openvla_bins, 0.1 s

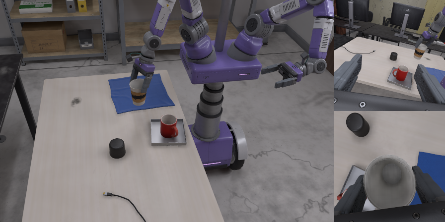R -134 -120 1409, -31 84 45, -63 -53 56, 79. L 443 -142 1283, -94 26 -21, -33 -64 70, 94. Camera 1084, 5 -75 -66

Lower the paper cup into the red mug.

145 133 122 128 121 123 212 128 128 128 128 128 128 255
